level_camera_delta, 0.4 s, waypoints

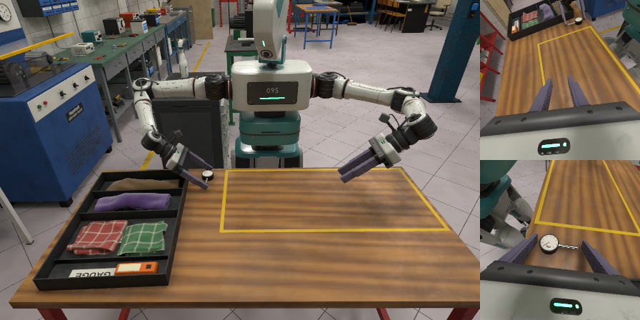R -151 691 977, 76 65 -3, -4 0 -100, 115. L 324 556 784, -75 67 5, 14 9 99, 40. Base. Camera 1535, -1 53 85, 100 2 0

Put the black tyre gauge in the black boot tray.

R501502500500500500500 L500500500 B500500500
